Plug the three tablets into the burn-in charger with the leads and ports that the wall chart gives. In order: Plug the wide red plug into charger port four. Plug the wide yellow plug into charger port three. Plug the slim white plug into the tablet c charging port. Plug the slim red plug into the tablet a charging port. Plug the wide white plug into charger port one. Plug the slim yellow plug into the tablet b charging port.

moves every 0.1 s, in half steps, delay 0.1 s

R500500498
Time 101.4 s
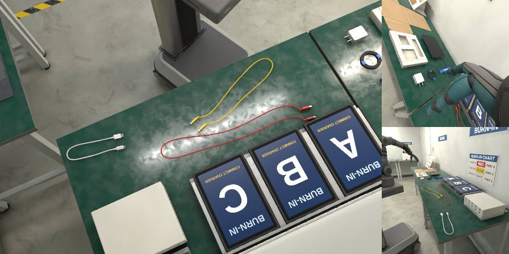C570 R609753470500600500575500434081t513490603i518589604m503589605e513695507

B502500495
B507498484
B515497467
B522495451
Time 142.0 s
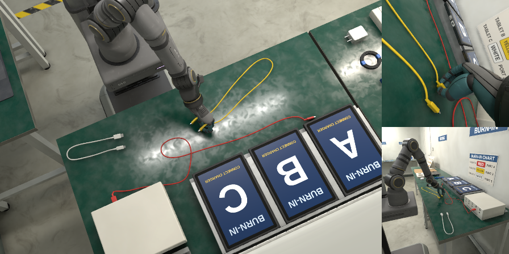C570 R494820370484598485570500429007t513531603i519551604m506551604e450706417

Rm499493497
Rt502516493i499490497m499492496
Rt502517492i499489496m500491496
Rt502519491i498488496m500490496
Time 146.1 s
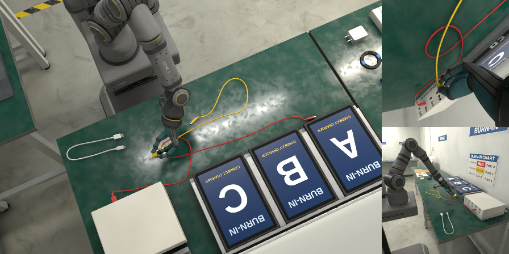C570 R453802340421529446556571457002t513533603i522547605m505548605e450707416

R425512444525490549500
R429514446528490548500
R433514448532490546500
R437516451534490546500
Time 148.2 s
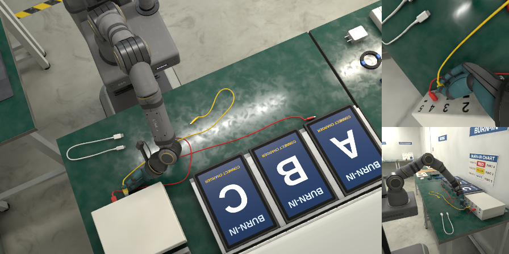C570 R431812315417508444502599511002t514533603i519548605m504547604e449730389

R500500496500500500500
hold
hold
hold
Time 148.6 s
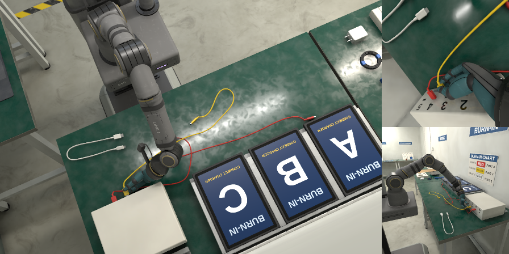C570 R431812314417508444502599512002t514533603i519548605m504547604e449731389

R500498498
hold
R502498492
R505500490
hold
R502500494
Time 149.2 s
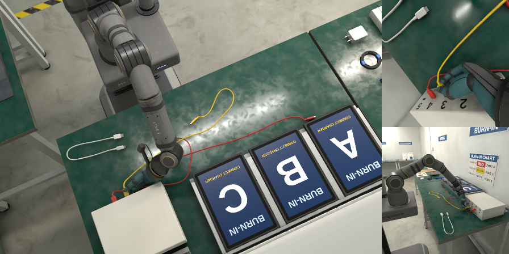C570 R431812313417508445502599512002t514533603i519548605m504547605e449731389

hold
hold
R502498494t502526486i497483492
R503496490t502527486m501489494
R505496488t502527485i496482491
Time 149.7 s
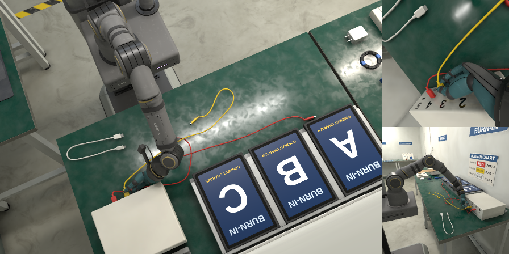C570 R432812313417508445502599512002t514533603i523547605m504547605e449732388

R505496486t503529484i492487494m499486492
R507498478
R509498474i495484493
hold
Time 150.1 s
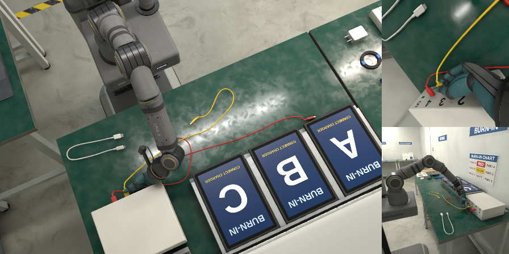C570 R432812312417508445502599512002t516533603i520548605m508548604e449733388

R507498480
hold
hold
Rt499527485i497481491
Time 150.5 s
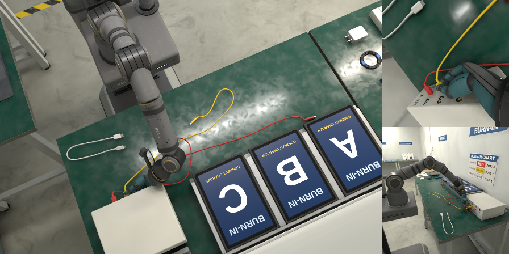C570 R433812310417508445502599512001t518535603i519549606m508548605e449734387

hold
R503496490
R498498500i494482492
R494500508t498521490i494486495m496488494
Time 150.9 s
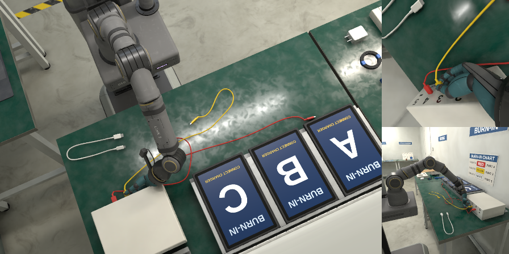C570 R433812310417508445502599512001t519534603i524548605m508548605e449734387

R493500510t499508497i499495498m498496498
Rt501499500i503500500m501500500
Rt501499500i502501500m502501500
Rt501499500i501502500m501502500
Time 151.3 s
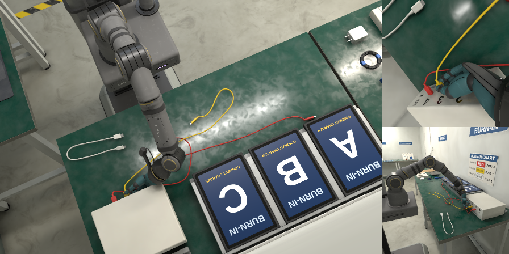C570 R433812311417508444502599512005t518532604i523549606m508549605e449733388

Rt501499499i501502499m501503499
Rt500495500i501506499m500506500
Rt497490500i499507499m499507500
Rt496492501i498505500
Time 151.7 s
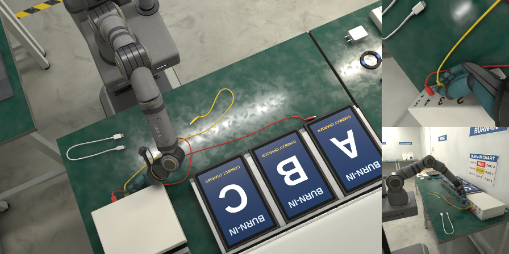C570 R432812311417508444502599512011t518529603i524553605m509553605e449733388

Rt496495501m498502501
R502498502t497498501i498500501m498501501
R511496511i498500500m498500500
R521492523
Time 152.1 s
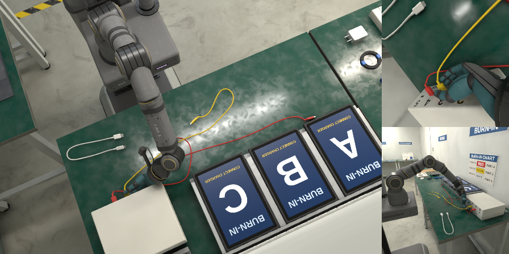C570 R432812311417508444502599512022t514522605i521557606m507557606e449733388

R528484534t499500500
R528474540
R518454539
R506434534
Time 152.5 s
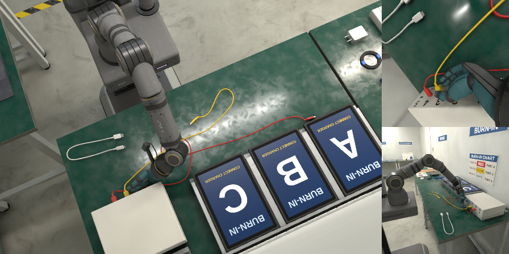C570 R436809316417508444502599512022t513522605i520557605m506557605e451728391

R494416530
R491412526
R491432520
hold
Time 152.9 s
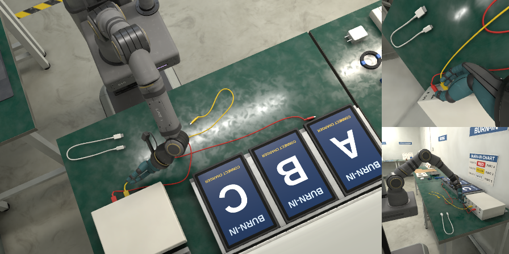C570 R436798320418508444502599512022t513522605i520557605m506557605e448719397

hold
hold
hold
hold
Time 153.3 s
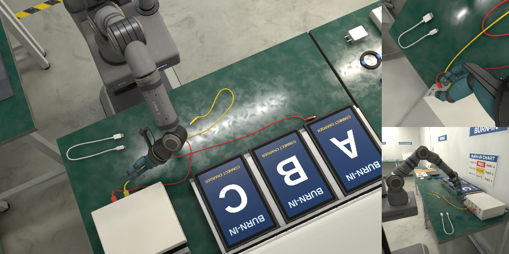C570 R435795322417508444502599512022t513522605i520557605m506557605e448718398

B500496500
B500485500
B500469500
B500454500
B500444500
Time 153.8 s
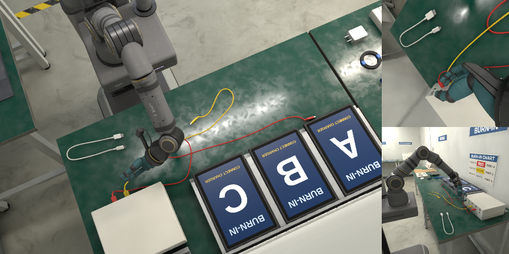C570 R429795319417508444502599512022t513522605i520557605m506557605e438718394

B501439500
B501441500
B500448500
R502498500 B500460500
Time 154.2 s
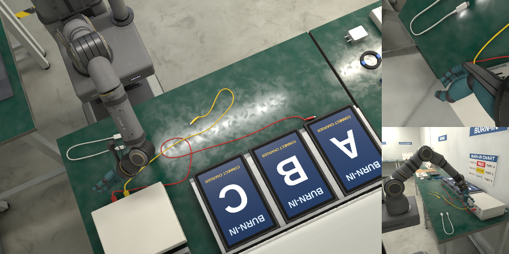C570 R407795309417508444502599512022t513522605i520557605m506557605e417718384

B500475500
hold
hold
hold
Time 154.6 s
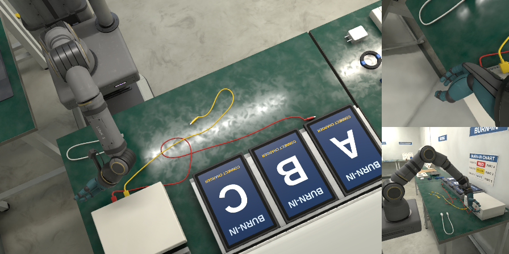C570 R399795305417508444502599512022t513522605i520557605m506557605e411718382

hold
hold
Rt500499500i500501501
Rt499493501i499508502m499493496
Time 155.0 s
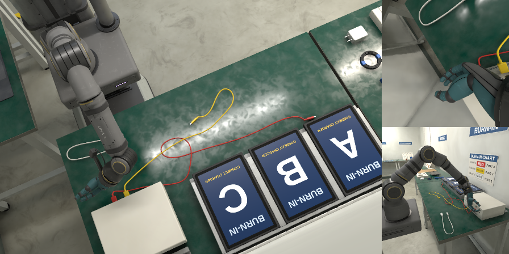C570 R399794305417508444502599512022t513522605i520557605m506557605e411718382

Rt499482502i497520502m499485483
Rt500473500i496526500m499482470
Rt501474498i496524497m500488466
Ri496515496m500494477
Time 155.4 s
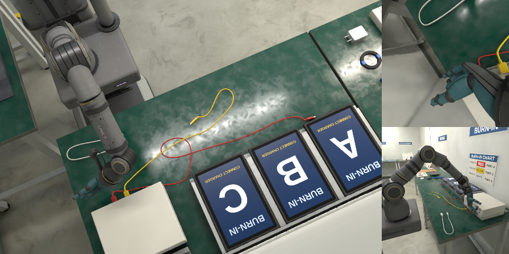C570 R399794305417508444502599512049t513498606i516582606m504538577e411718382

Ri496507498m501499488
Rt500496499m501499493
hold
hold
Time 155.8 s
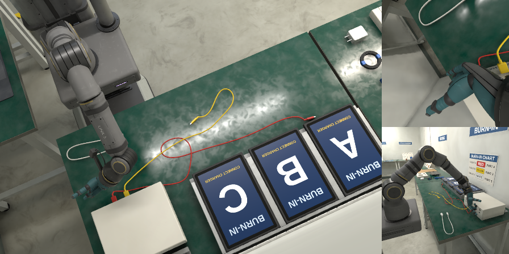C570 R399794305417508444502599512061t513490603i513589604m505537563e411718382

hold
R505498510510492495500t500505501i500491500
R509496521521484487500t500509500i500485492
R512496531531476482500t500511496i500484489
R514494535537474478500t499513489i500488487
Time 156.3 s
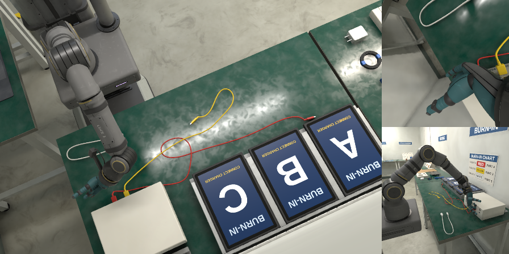C570 R400794307420514442504598517048t513496604i513576601m506537562e409715383

R516494537539472478500t500512487i501490493
R516494539541470478500t500511490i501490497
R518494541541470478500t501511495i501495500
R518496543541470476500t501511498i501495500
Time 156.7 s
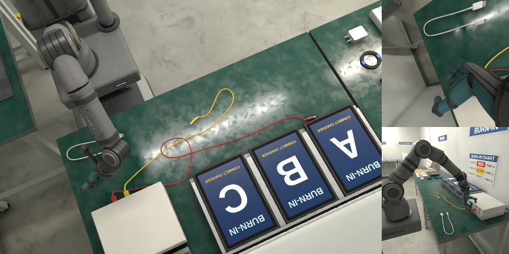C570 R403794312432534435511592537027t513510592i513563591m506537562e402709387

R520496545541470476500t501505499i501495500
R522498547539472476500
R521500549539472478500
R523502551539472478500t500501500i500499500
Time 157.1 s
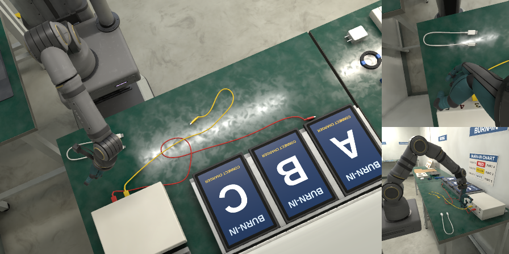C570 R406795319447555435514581557017t514517590i515558591m506537562e397705390

R523506551541470478500
R525508551541470476500t500502500
R525510551541470476500t499500500i500499500
R525514551541470476500t500504499i501495498m500500498
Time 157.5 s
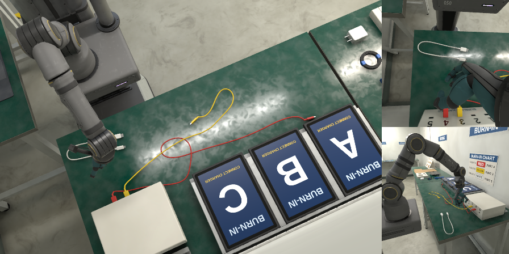C570 R411796327463573442512566574016t514519590i514557591m506537562e393704391

R523518551541470476500t500501500i500499500m499500500
R523522549541470476500t500502500i499501500
R524524547541470476500i499503501m500500501
R524526545541470478500
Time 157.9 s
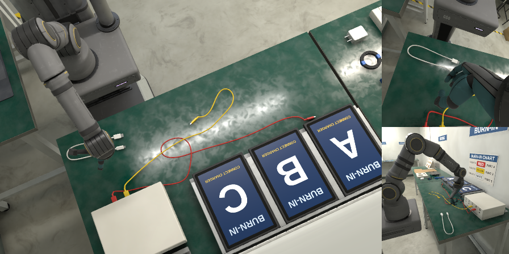C570 R415799335481587454506548588013t514521590i514556591m505537562e391705389

R522528543541472478500
R522532541541472478500
R520534539541472476500
R518536535541470476500
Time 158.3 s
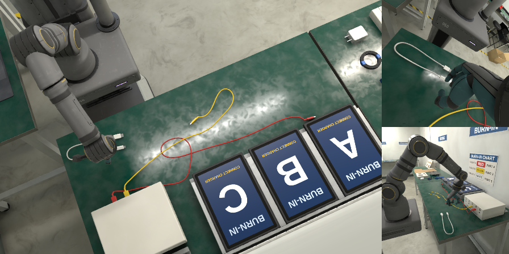C570 R419804342497596472497528596013t514521590i514557591m505537562e390708384

R514538531539470476500
R513542527539470476500
R511552525533476480500
R509556521527480485500
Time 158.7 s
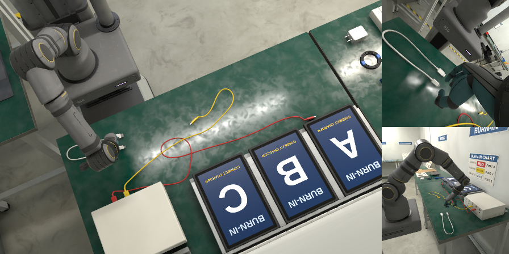C570 R421809348511599493484509598013t514521590i514557591m505537562e388715376

R507546514517488491500
hold
hold
hold
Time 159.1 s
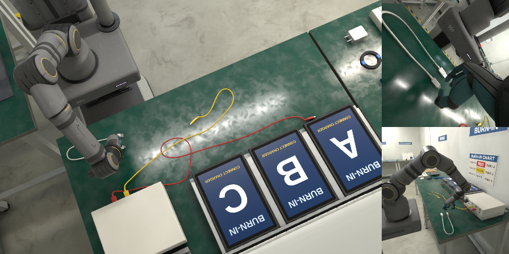C570 R423816350517599503477501597013t514521590i514557591m505537562e389720372

hold
hold
R486512505502500500500e478508493
R475526511e467514488
R473536513e465520484
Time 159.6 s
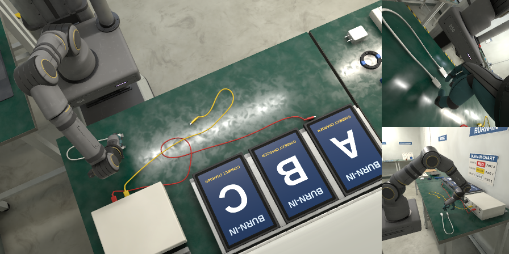C570 R422817351517599503477500597013t514521590i514557591m505537562e387721371

R482536507e473522485
R492530506e481522485
R498524502e485520487
R500518500
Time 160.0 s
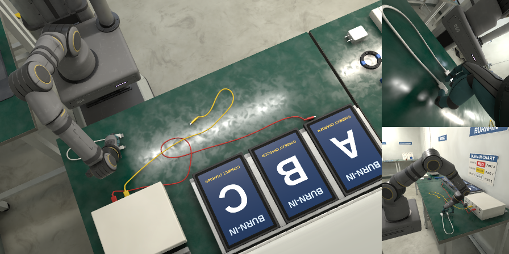C570 R419822352517599504477500597013t514521590i514557591m505537562e383724369

hold
hold
R498502500
hold
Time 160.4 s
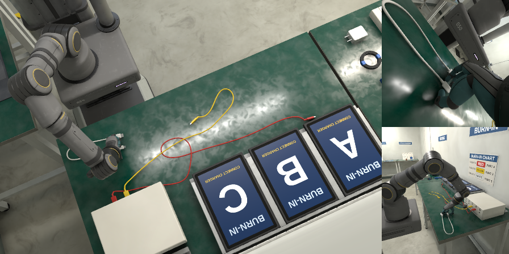C570 R419824352517599504477500597013t514521590i514557591m505537562e382725368

Rt501505500i501495500
hold
hold
Ri500496501
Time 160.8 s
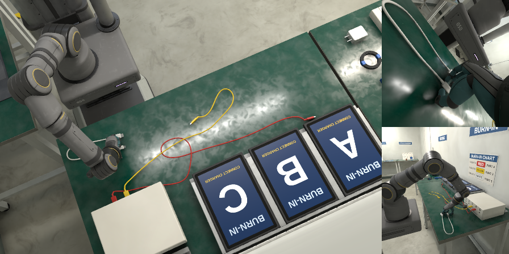C570 R419824352517599504477500597008t515525590i515554591m505537562e382725368

Ri500496501
Rt500501500i500496501
Rt500502500i501495500
Rt500503500i501495500
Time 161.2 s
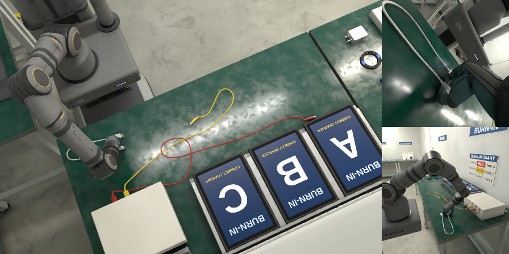C570 R419824352517599504477500597004t515527590i515550592m505537562e382725368

Rt500504500i501495500
Rt500504500i500496500
Rt500500499i500500499
Rt500502498i500498498m500500498
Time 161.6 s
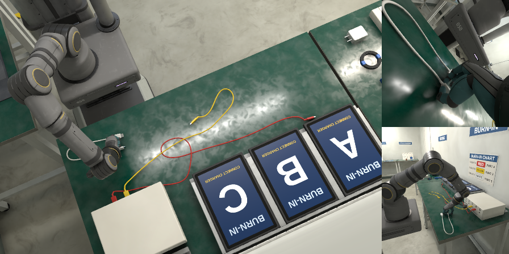C570 R419824352517599504477500597000t515529591i516545592m505537562e382725368

Rm500500497
Rt500504499i500496499
Rm500500497
R500496500i500497500m500500497
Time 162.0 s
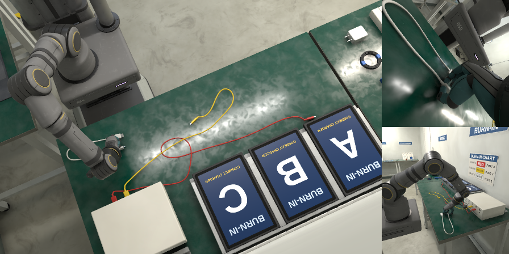C570 R419824352517599504477500597000t515529590i516545591m506537559e382725368

R500488498
R500482498t501504498m500500497
R500476498t501502499i501498499
R500470500m500500499
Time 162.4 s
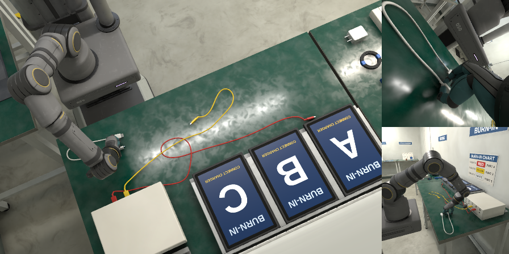C570 R419823352517599504477500597000t514529591i516545592m506537556e382724369

R500464500m500500501
R500456500i500498499
R500448500
R500452500
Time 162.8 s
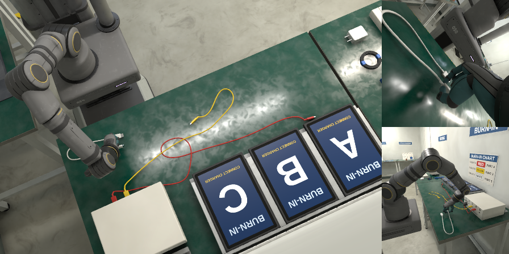C570 R419817352517599504477500597000t515529591i516545592m506537556e382721371

R500466500
hold
hold
hold
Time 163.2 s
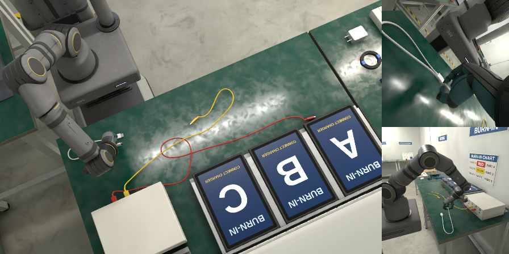C570 R419812352517599504477500597000t515529591i516545592m506537556e381719373

hold
hold
hold
hold
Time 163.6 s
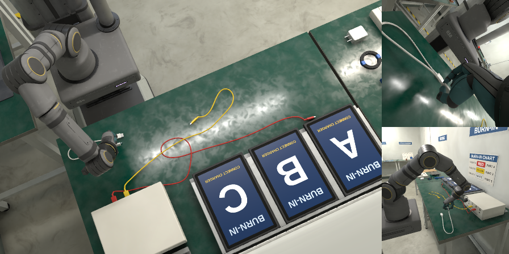C570 R419812352517599504477500597000t515529591i516545592m506537556e381719373

R498498500
R498490500t501505498i501496498
R498482500t500508496i501493496m500500499
R500480500t501509495i502492495m500501498
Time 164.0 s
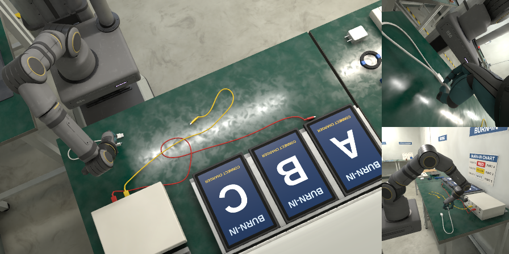C570 R419812352517599504477500597000t515529591i516545592m506537556e381718373

Rt501509495m500500498
Rt501509496m500500498
Rm500500498
hold
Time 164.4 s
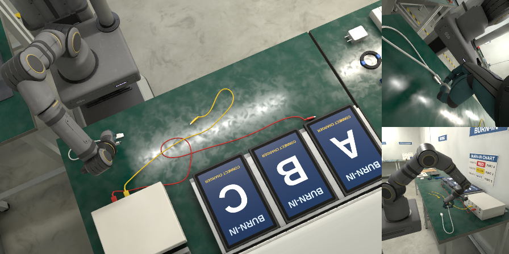C570 R419810352517599504477500597000t515530590i516544591m506537554e381717374

hold
B500502500
B500507500
R500500500 B500514500
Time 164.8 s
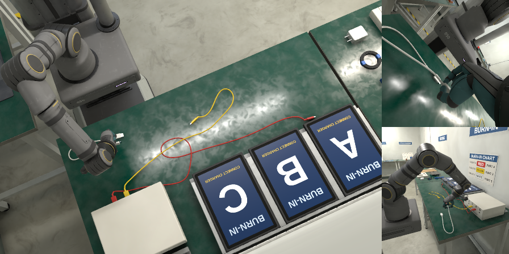C570 R420809352517598504477500597000t515530590i516544591m506537553e382717374

B500523500
B499532500
B499540500
B499546500
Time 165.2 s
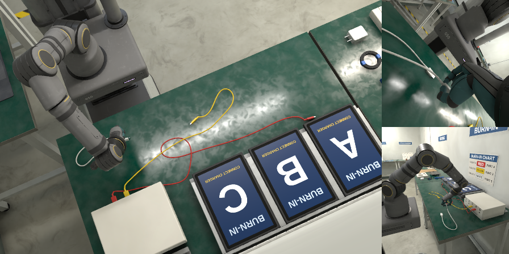C570 R430810357517598504477500597000t515530590i516544591m506537553e392717379

B500553500
B499559500
B499565500
B499569500
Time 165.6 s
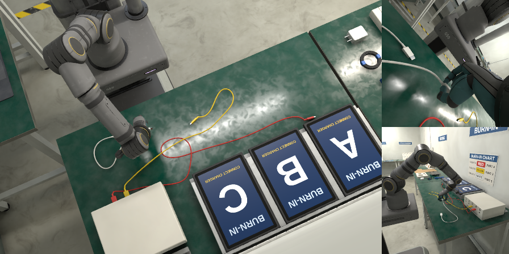C570 R451810367517599504477500597000t515530590i516544591m506537553e413717389

B499573500
B499575500
B499577500
B499578500
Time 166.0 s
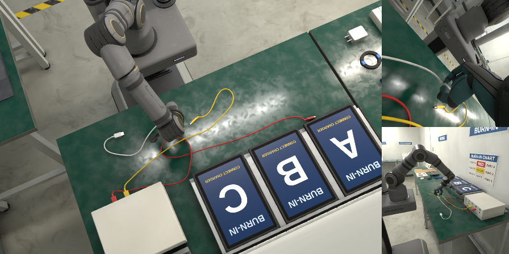C570 R478810379517599504477500597000t515530590i516544591m506537553e440717401

B499578500
B499577500
B499575500
B499573499
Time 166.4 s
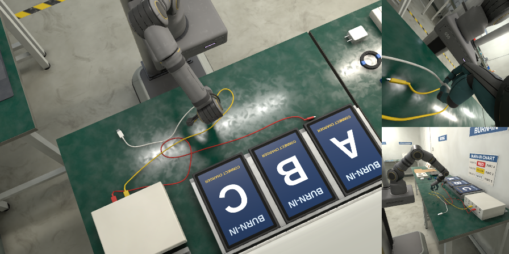C570 R506810392517599504477500597000t515530590i516544591m506537553e468717414

B499569499
B499565500
B499559500
B500553500
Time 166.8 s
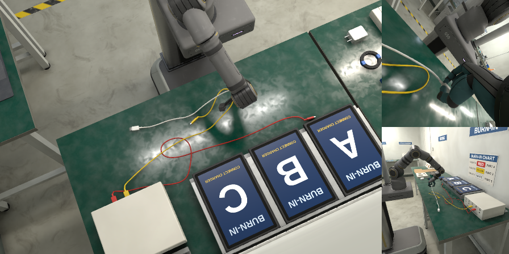C570 R530810402517599504477500597000t515530590i516544591m506537553e492717425

B500547500
B500540500
B499532500
B499524500
